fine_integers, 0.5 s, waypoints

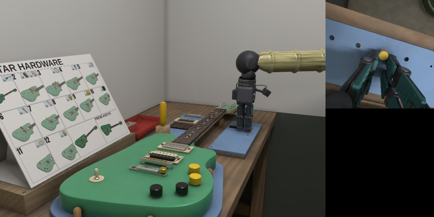R 553 -608 34, 0 0 -100, 11 99 0, 16. Base. Camera 469 568 379, 32 -92 -24, -94 -33 0
55269,-60784,3443,-1735,-31355,-24,1578,0,0,0

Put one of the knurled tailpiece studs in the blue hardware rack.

55249,-60769,3578,-1495,-31385,34,2794,32,2,0
